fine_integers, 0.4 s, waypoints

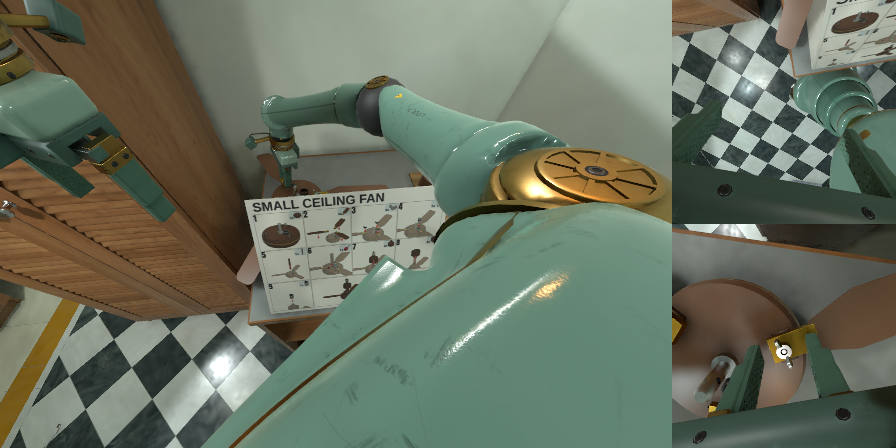R 601 -327 890, 4 12 -99, 95 -33 0, 40. L 404 -4 1208, 0 0 -100, -89 -46 0, 110. Base. Head -46 54. Camera 106 -53 1396, 40 -42 -81, -72 -70 0
60125,-32730,89026,-24977,-17798,-1531,4018,40415,-385,120807,-26790,16390,-3,11000,0,0,0,-8002,9503

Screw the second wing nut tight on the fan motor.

60052,-32901,89201,-22711,-21700,23,4018,40429,-360,120791,-26792,16392,-2,11000,8,5,1,-7993,9500
